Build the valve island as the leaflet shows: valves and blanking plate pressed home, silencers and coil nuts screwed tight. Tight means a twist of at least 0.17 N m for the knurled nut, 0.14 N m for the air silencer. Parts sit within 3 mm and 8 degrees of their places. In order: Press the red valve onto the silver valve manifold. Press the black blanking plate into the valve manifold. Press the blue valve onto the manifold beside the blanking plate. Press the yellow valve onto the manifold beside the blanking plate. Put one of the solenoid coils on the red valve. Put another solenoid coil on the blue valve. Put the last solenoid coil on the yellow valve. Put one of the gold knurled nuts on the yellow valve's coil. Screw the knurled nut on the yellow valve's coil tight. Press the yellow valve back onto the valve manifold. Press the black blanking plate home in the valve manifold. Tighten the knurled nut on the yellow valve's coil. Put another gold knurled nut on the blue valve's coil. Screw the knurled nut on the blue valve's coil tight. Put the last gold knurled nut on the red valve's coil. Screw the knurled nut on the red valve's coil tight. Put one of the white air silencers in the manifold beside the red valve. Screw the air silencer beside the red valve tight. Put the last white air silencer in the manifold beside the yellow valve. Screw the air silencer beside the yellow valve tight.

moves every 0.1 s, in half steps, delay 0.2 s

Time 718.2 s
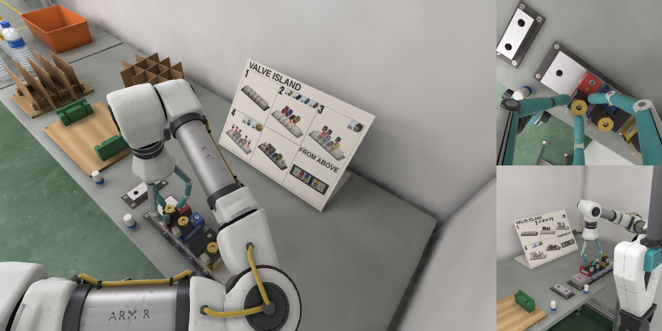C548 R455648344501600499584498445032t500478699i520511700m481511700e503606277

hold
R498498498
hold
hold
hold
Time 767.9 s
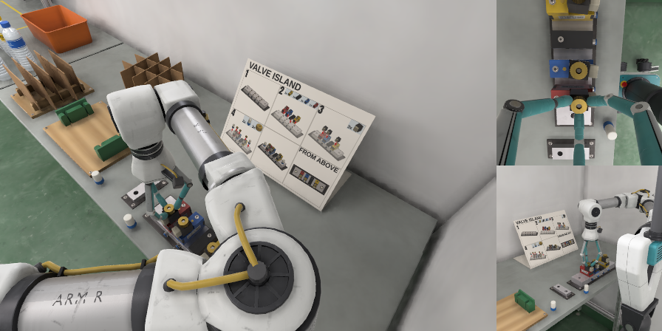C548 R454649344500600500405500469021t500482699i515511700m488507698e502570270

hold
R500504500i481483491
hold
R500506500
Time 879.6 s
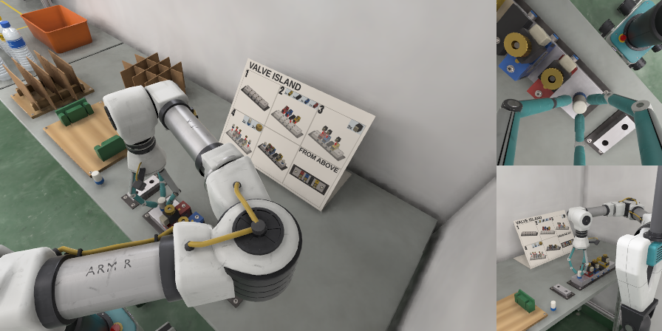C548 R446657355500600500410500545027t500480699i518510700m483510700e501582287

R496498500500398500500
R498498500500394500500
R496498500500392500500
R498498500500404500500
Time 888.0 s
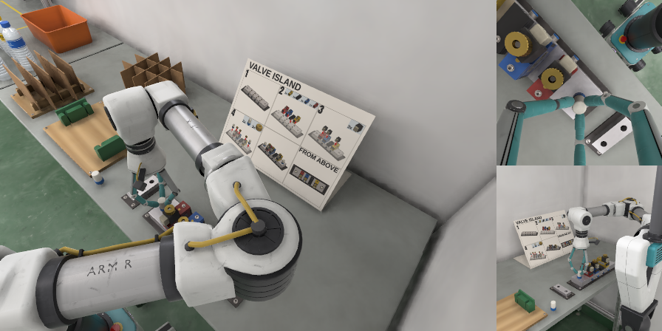C548 R446657355499600500411499545017t500485699i513507699m487508699e502582287

Rt500506498i489496496m509493497
Rt500502499i496499499m503498499
Rt500499500i501500500m499500500
Rt500499500i501500500m499500500
Rt500498500i501501500m498501500
Rt500498500i501501500m498501500
Rt500497500i502502500m497501500
Rm498501500
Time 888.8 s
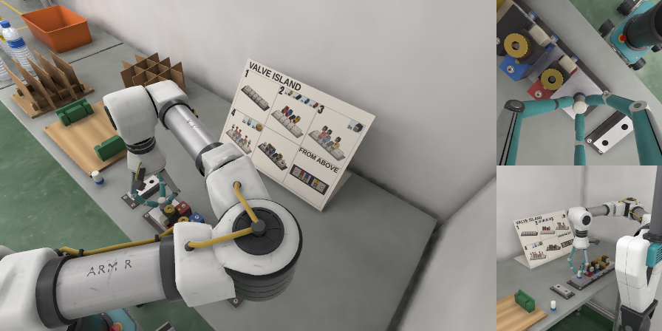C548 R446657355500600500411500545023t500482699i516509700m485510699e502582287

Ri502501500
Rt500499501m499500500
R496498500500494500500
R496498500500464500500t500499500
R496498500500428500500
R498498500500402500500e501500492
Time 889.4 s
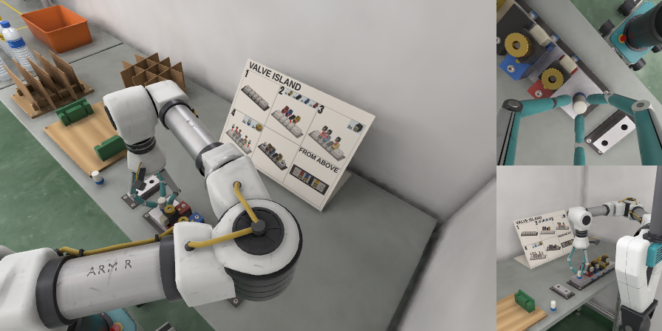C548 R446657355500600500408500539028t500480700i518510700m482511700e502582287

R498498498500394500500
R498498498500394500500
R496498498500396500500
R498498500502416500500
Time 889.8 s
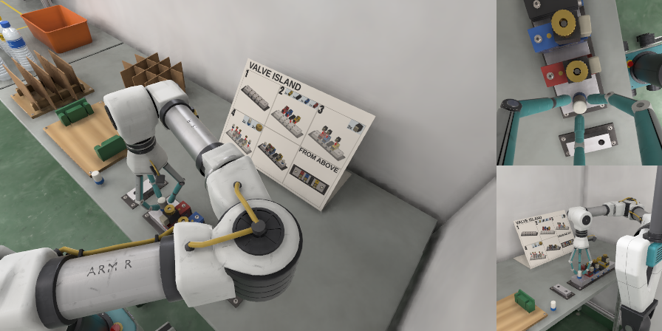C548 R446657355499600500402499479028t500479699i518510700m482511700e502582287

R496498500502440500500
R496498500500468498500
R496498500500486498500
hold
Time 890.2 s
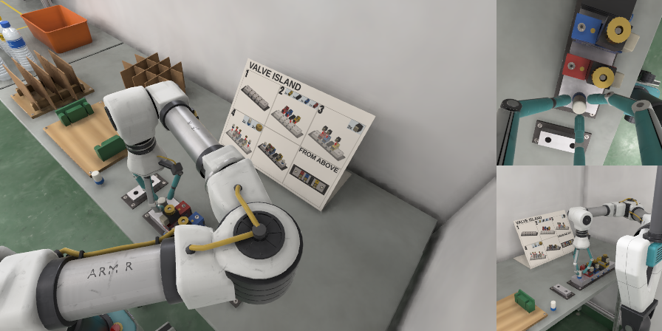C548 R446657355499600500419500441028t500479699i518510700m482511700e502583286

R498498500
hold
Rt500502500i497498499m502498500
Rt500504500i495497499m504497500
Rt500504500i495498500m504497500
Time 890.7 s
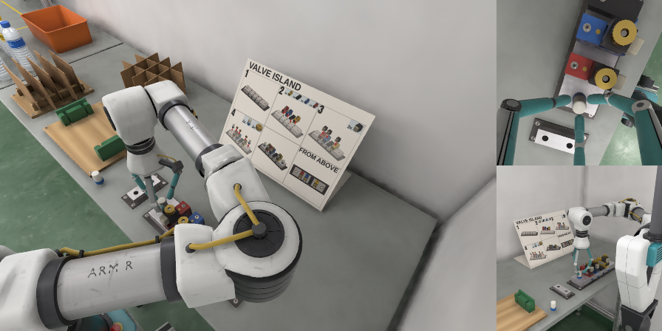C548 R446657355500600500420500440027t500480699i517510700m483510700e502583287

Rt500504500i496498500m504498500
Rt500504500i501501500m501500500
Rt500499500i499499499m502499499
Rt500503499i493496498m507496498
Rt500507497i487493495m512493495
R498498500500506500500i489494496m511494496
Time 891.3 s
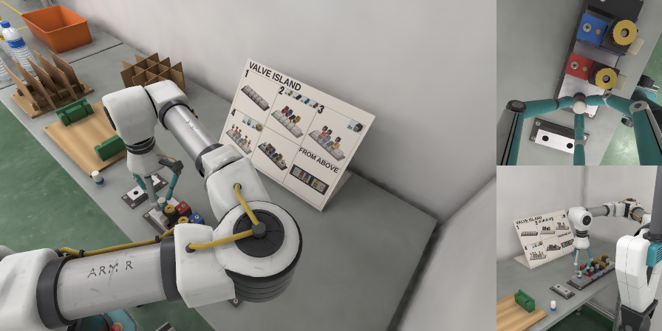C548 R446657355500600500420500440019t500484699i514508699m486508700e502583287

R498498500500540500500e501494492
R498498500500580500500
R498498500500610500500
R498498500500620500500i488495496m510493496
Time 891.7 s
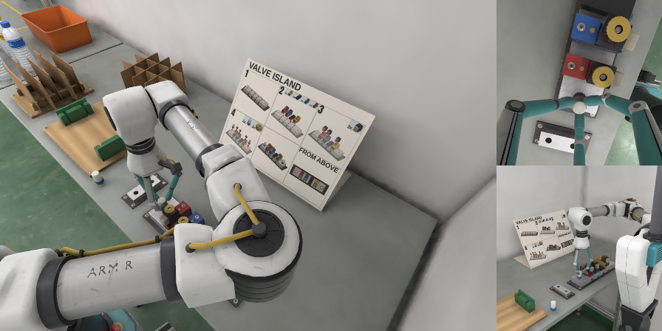C548 R446657355500600500409500458017t500485699i513507699m487508699e502582287

R498498500500622500500e501496494
R498498498500614500500m510492496
R498496498500580500500
Rt500507498i487495496m511492496
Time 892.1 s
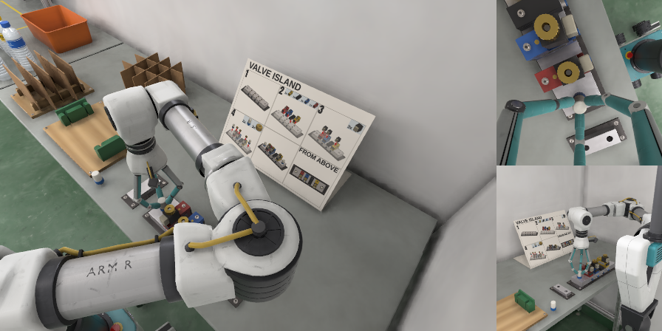C548 R446657355500600500404500529017t500485698i514507699m487508699e502582287

hold
R496498500t500508498i485494495m513491495
Rt500509497i484493494m514490494
Rt500506498i488495496m510492496
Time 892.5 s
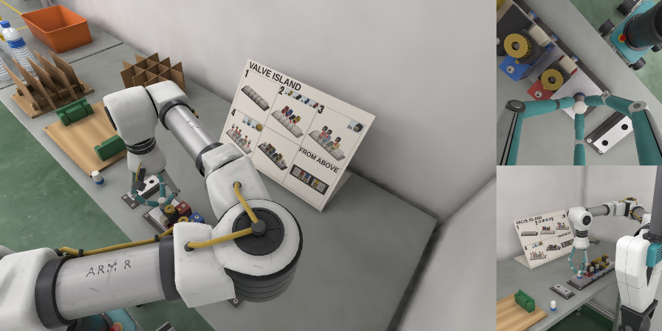C548 R446657355500600500411500545017t500486699i513507699m487508699e502582286

Rt500502499i496498499m503498499
Rt500499500i501500500m500501500
Rt500499500i501501500m499501500
Rt500499500i502501500m498501500
Rt500498500i502502500m498501500
Rt500497500m498501500
Rt500498500i502502500m498502500
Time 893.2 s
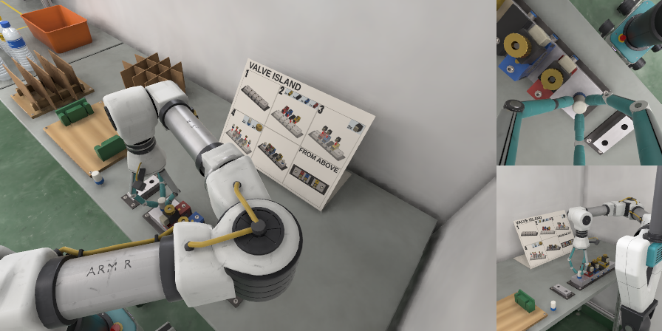C548 R446657355500600500411500545024t500482699i516509699m484509700e502582287

R498498500500494500500t500498500m498501500
R498498500500464500500
R498498500500428500500t500499501
R498498498500404498500
R498498498500394498500e501500494
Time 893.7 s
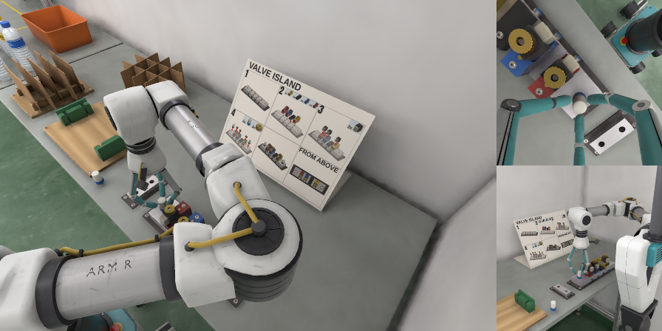C548 R446657355499600500404499527028t500480699i518510699m482511700e502582287

R496498500500394500500
R496498500500396500500
R496498500500416500500
R498498500500440500500
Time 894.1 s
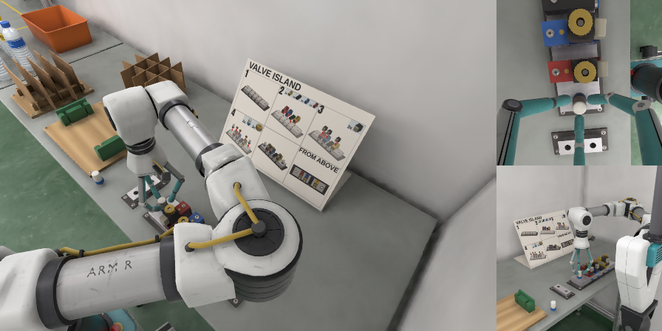C548 R446657355500600500407500464028t500480700i518510699m482511700e502583287

R498498500500468500500
R498498500500486500500
hold
hold
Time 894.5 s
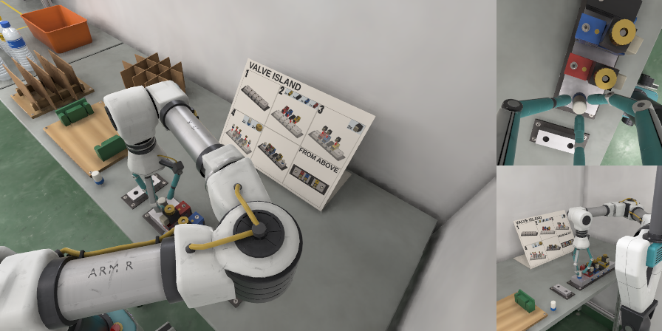C548 R446657355499600500420499440028t500480700i518510699m482511700e502583287

hold
Rt500505500i496498500m505497500
hold
Rt500506500i496498500m505497500
Rt500506500i496497500m501499500
Rt500501500i496497500
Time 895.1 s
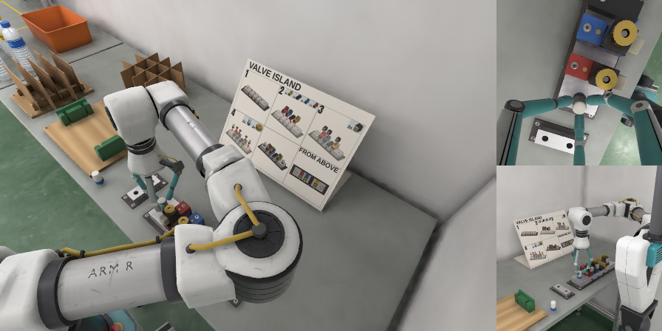C548 R446657355499600500420499440020t500484700i515509700m486509700e502583287

Rt500504498i496497498m506496498
Rt500508497i491495496m512493496
Rt500509497i490495496
R496498500500522500500
R496498500500562500500e499494494
R498498500500598498500i490495496m511492495
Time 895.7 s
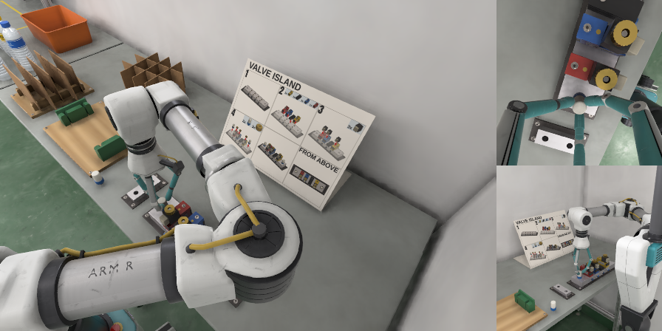C548 R446657355499600500419499442017t500486700i513507699m487508700e502583287

R498498500500616498500t500509497i489495496
R498498500500620500500
R498496500500620500500i488495496
R496496500500598500500t500509497m511491496e501496494
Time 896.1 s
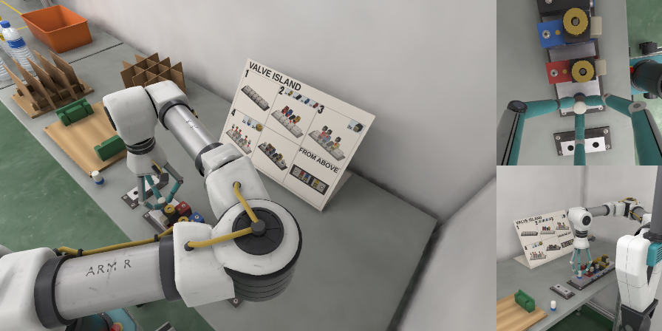C548 R446657355500600500400500502017t500486699i514507699m487508699e501582287

R496498498500560500500i486495495
Rt500510497i485497495m510488495
Ri483498495m510486495
R496496500t500511496
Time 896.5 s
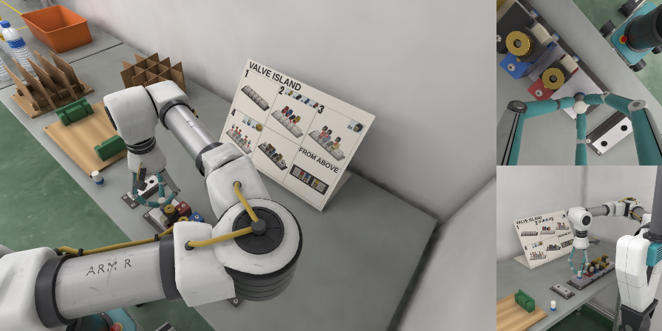C548 R446657355500600500411500545017t500486699i515505699m489510699e501582287

Ri482499494m510485494
R498498500
Ri482500494m510484494
hold
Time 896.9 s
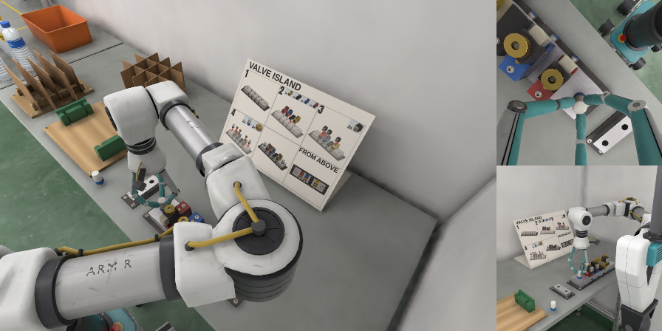C548 R446657355500600500411499545016t500486699i514505699m489510699e501582287

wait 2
Rt500505499i491500498m505492498
Rt500499500i499500500m500500501
Ri501501500m499500500
R496498500t500499500i501501500m499500500
Rt500498500i501501500m498501499
Rt500497500i502502500m498501500
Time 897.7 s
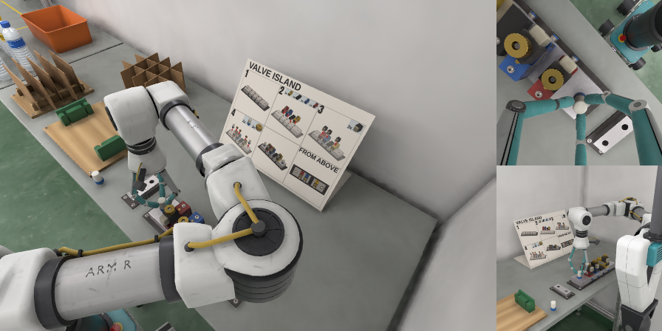C548 R446657355499600500411499545021t500484699i516507699m487511700e502582286

Rt500496500i502502500m497502500
Rm497501500
Rt500498500i500502500m497500500
Rm498499500
R498498500500482500500m499499500
R498498500500448500500
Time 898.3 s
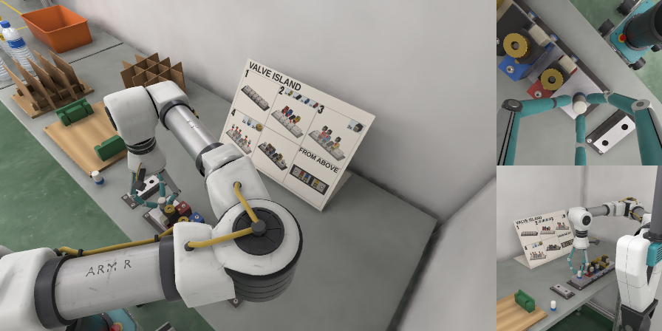C548 R446657355499600500411499545028t500480699i518509700m483512700e501582287

R498498500500418500500m500499500
R498498500500402500500
R496498498500398500500
R496498498500398500500e501498494
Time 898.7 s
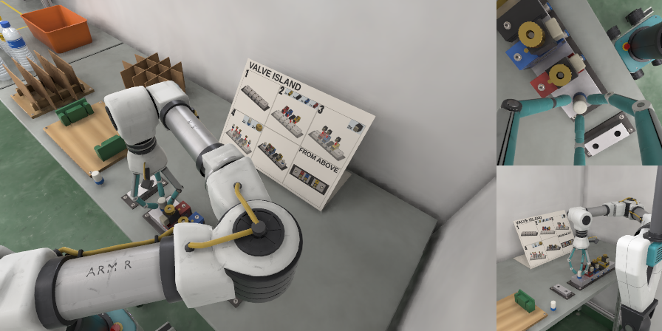C548 R446657355499600500401499514028t500480699i518510700m482511700e502583286

R496498498500412498500i500501500
R496500500502434498500
R496500500500460500500
R496500500500480500500
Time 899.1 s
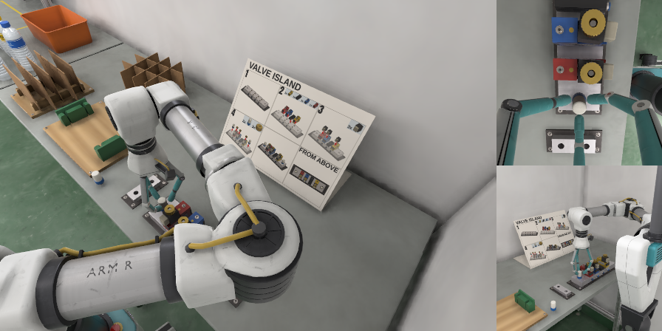C548 R446657355500600500410499457028t500480699i518510700m482510700e502582287

hold
hold
hold
Rt500505500i496497500m505497500
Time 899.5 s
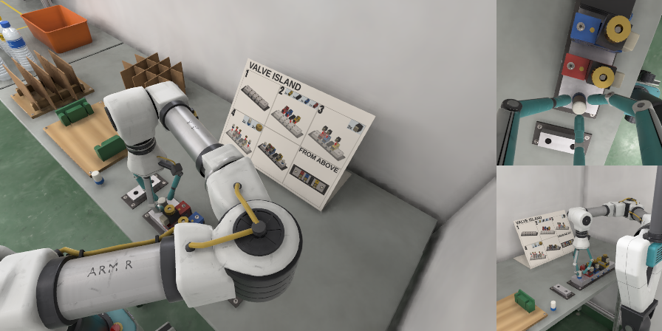C548 R446657355500600500416500445028t500480699i518511700m482510700e502583287

hold
Rt500505500i496497500m505497500
Rt500500501i496497500m505497500
Rt500501499i498499499m503498499
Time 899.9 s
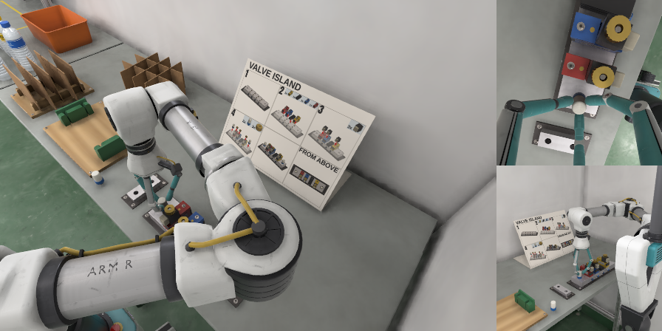C548 R446657355500600500416500445019t500483700i514508700m487508701e502583287

Rt500510497i488494496m512493495
Rt500518493i479488491m522488490
Rt500522491i472484487m528484486
hold
Rt500520492
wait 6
R496496500500502500500
R498496500500508500500
R498496500500514500500
R496496500500516500500
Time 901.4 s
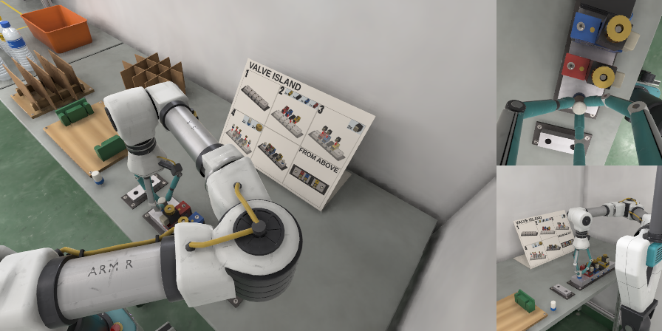C548 R446658355499600500416499446016t500486698i513507699m488507699e502583287

R496496500500518500500
R496498498500518500500
R498498498502518500500t500520493i471487487m526482487
R498496498502516498500
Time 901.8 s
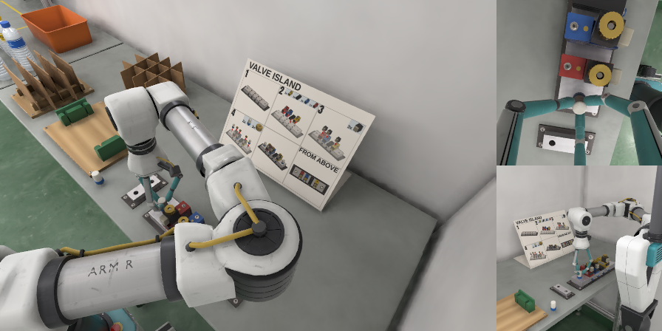C548 R446658355499600500411499455016t500486698i514506699m489508699e502583287

R498496498500514498500i471488487m524481487
hold
Ri470489487m524479487
hold
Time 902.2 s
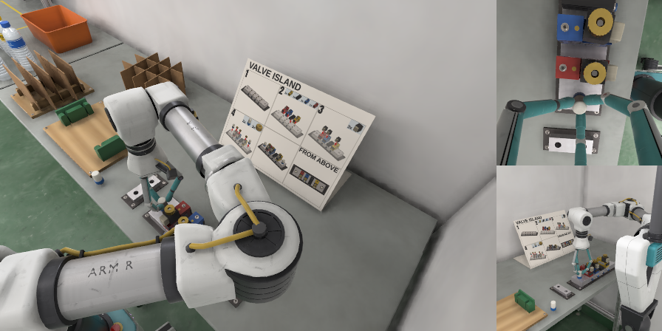C548 R446658355500600500407500463016t500486698i514505699m489509699e502583287

hold
Ri469490487m523479487
hold
hold
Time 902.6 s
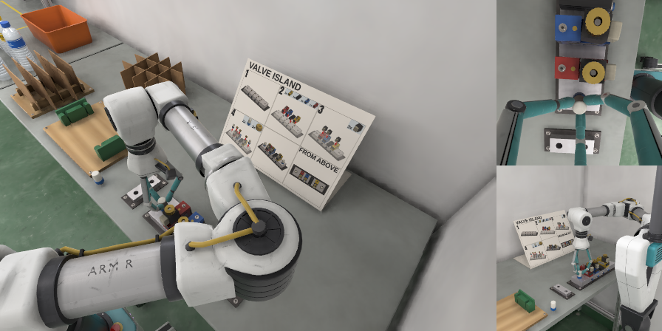C548 R446658355500600500407500464016t500486698i514506699m489509699e502583287

hold
Rt500519493i469489486m523478487
hold
hold
R498498500500504500500
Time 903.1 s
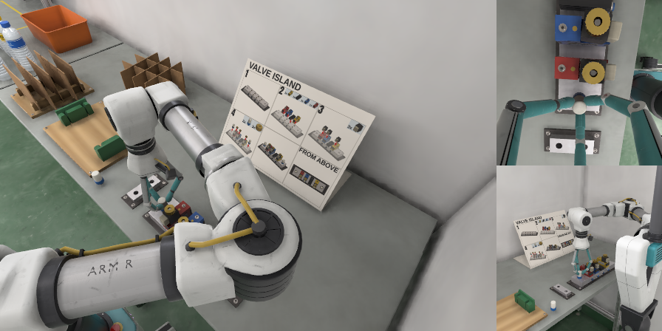C548 R446658355500600500407500464016t500486698i513506699m489508699e502583287

R498498500500510500500
R498498500500514500500
R498498500500516500500i469490486m523477487
R496498500500518500500
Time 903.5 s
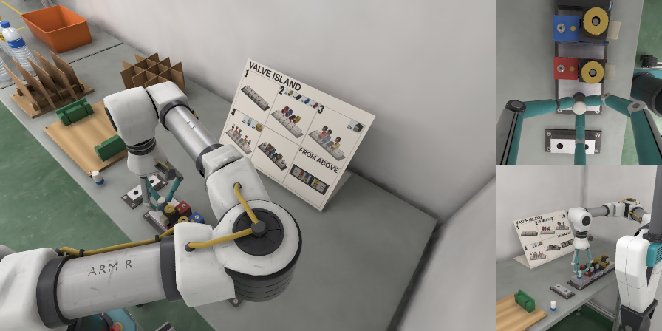C548 R446658355499600500405499468016t500486698i513506699m489508699e502583287

R496498500500518500500
R496498500500518500500
R496498500500518500500i468491486m522476487
R496498500500514500500
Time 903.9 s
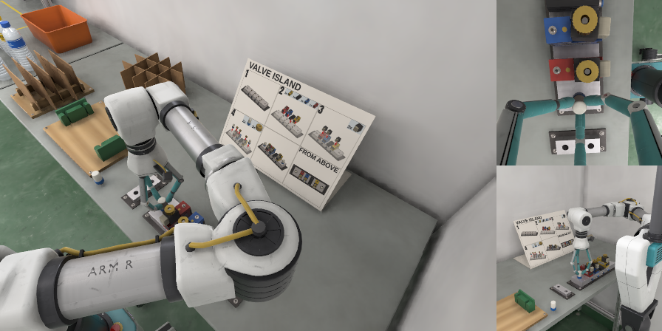C548 R446658355499600500403499477016t500486698i513506699m489508699e502583287

hold
hold
hold
Ri467492486m521475487
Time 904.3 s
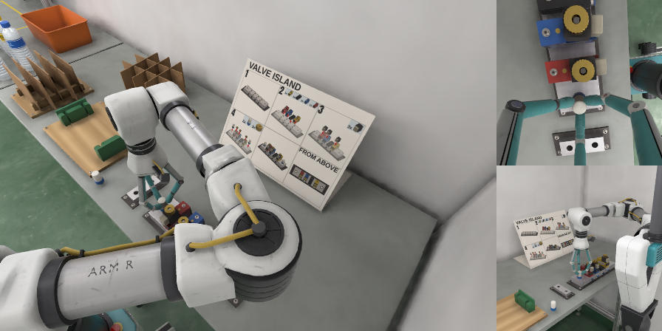C548 R446658355499600500401499483016t500486698i513506699m489508699e502583287

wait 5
Rt501519493i467493486m520474487
hold
Rt500511497i482495494m512487494
Rt500501500i498500500m501499500
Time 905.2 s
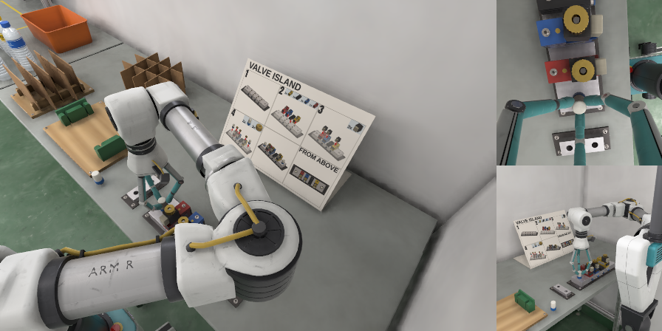C548 R446658355499600500402499483016t500485698i513506699m489507699e502583287

Rt500499500i501500500m499501500
Rt500499500i501501500
R498500500500502498500t500499500i501501500m498500500
Rt500498500i501502500m498501500
R498498500t500492500i506505500m492504500
Rt500493500i505504500m493503500
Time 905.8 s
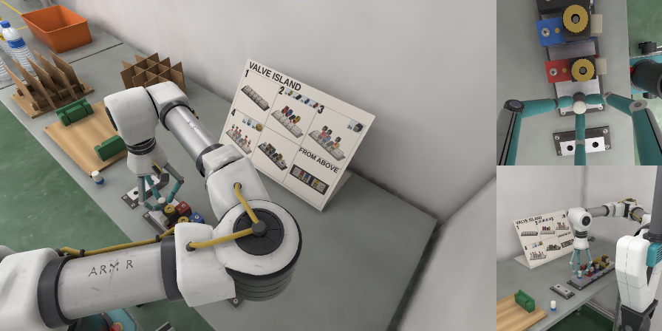C548 R446658355500600500401500484022t500482699i516508700m487509700e501583287

Rt500496500
Rm498500500
Ri500501500
R498494500
hold
R498494500
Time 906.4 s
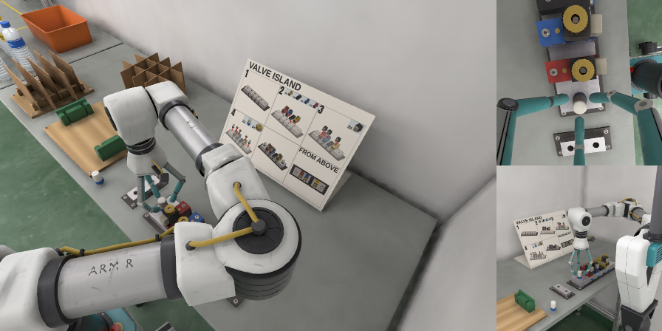C548 R446658355500600500401500484036t500476699i521512700m479512700e501583287

hold
hold
R496482498t500497501i503502500m497502500e503504492
R494464501502500500500
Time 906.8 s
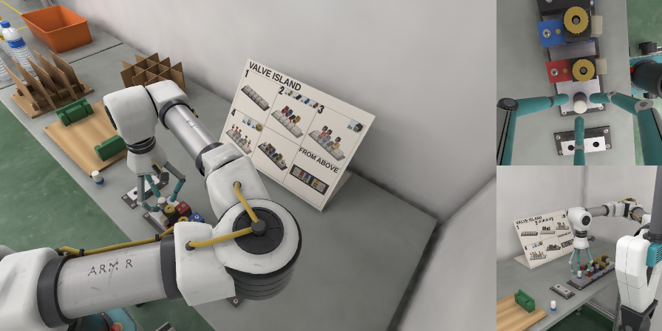C548 R446657355500600500401500484036t500476699i521512700m479512700e501583287

R486452503502492500500m498501500
R477448508502484500500t500499500
R458458520500474500500
R443470531500466500500
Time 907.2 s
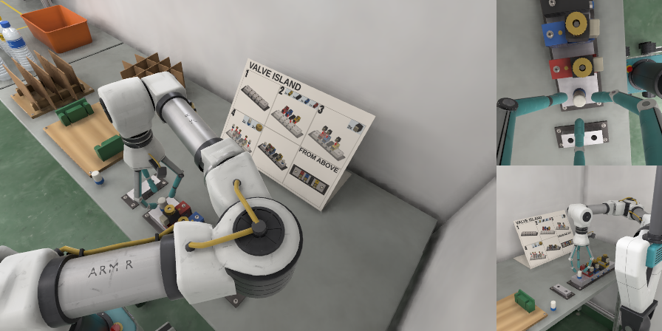C548 R444650356500600501402500480042t500473700i524514700m477514700e501581288

R429482541500462500500
R421488541500462500500
R419492539500462500500
R421496537500460500500e469494579
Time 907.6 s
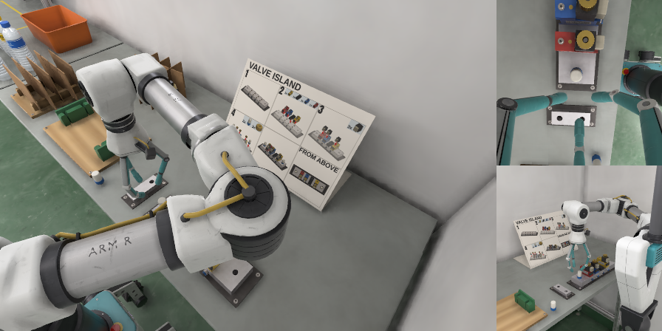C548 R434646362500600501409500459042t500472700i524514700m477514700e498579302

R419500537500460500500
R419502537500460500500
R415500538500462500500
R413502538500460500500
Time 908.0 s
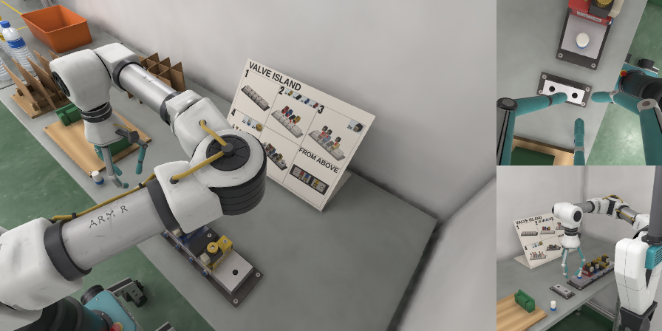C548 R420646369500600500421500438042t500472700i524514700m477514700e491578318

R413504538500460502500
R417506538502460502500
R423508535502462502500
R429512533502462500500
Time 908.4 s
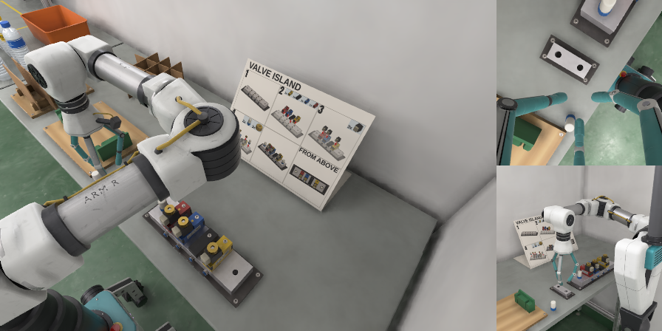C548 R405647376499600499439499421042t500472700i524514700m477514700e481578332

R436528530500464500500
R444544527500466500500
R458550520500474500500
R469544513502482500500
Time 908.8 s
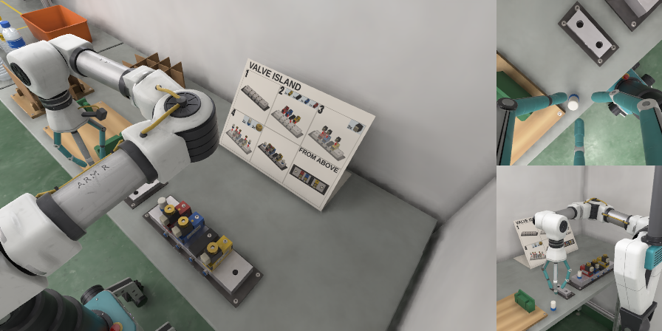C548 R394652382499600499458499409042t500472700i524514700m477514700e472581342

R482528506
hold
hold
hold
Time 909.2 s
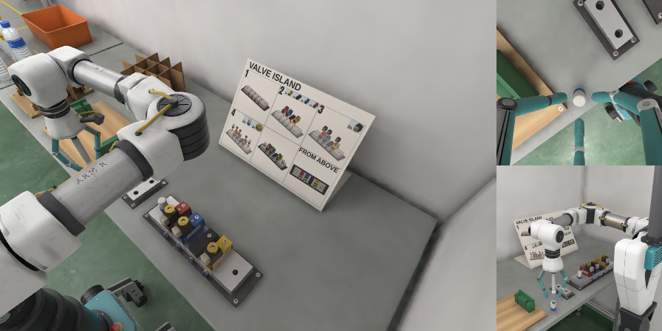C548 R390658384500600500465500406042t500472700i524514700m477514700e470584345

R498506498t500504500i497498500m503498500
R498514498t500504499i495497499m504498499
R498522496t500508498i490494497m509494497
R498524496t500502500i498499500m501499500
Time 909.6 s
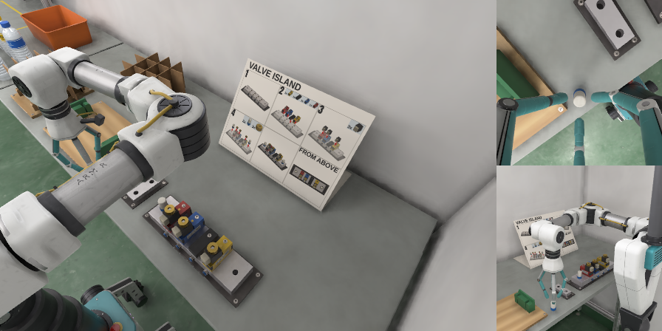C548 R390659384500600500465500406036t500476700i521512700m479512699e470585345

R498524498t500504499i496497499m504497499
R498518500t500498501i503502502m497502502
R498510500i503501501
R498504500i503502501m497502501
